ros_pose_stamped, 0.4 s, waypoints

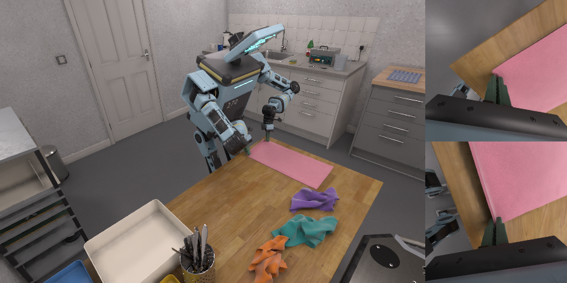R 230 -40 771, 44 4 -90, 90 2 44, 4. L 235 176 775, 12 -12 -99, 70 -70 17, 3. Base. Camera 941 -1040 1651, -60 58 -54, 71 70 -4
right_pose: {position: {x: 0.2296, y: -0.0397, z: 0.7707}, orientation: {x: 0.677, y: 0.700, z: 0.171, w: 0.148}}
right_gripper: {position: 0.0035}
left_pose: {position: {x: 0.2349, y: 0.1760, z: 0.7747}, orientation: {x: 0.920, y: 0.382, z: 0.034, w: 0.079}}
left_gripper: {position: 0.0030}
base: {forward: 0.0000, left: 0.0000, turn_left: 0.000}

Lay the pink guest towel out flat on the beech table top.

right_pose: {position: {x: 0.2285, y: -0.0394, z: 0.7696}, orientation: {x: 0.679, y: 0.702, z: 0.161, w: 0.141}}
right_gripper: {position: 0.0096}
left_pose: {position: {x: 0.2339, y: 0.1766, z: 0.7728}, orientation: {x: 0.920, y: 0.382, z: 0.034, w: 0.076}}
left_gripper: {position: 0.0170}
base: {forward: 0.0000, left: 0.0001, turn_left: 0.000}
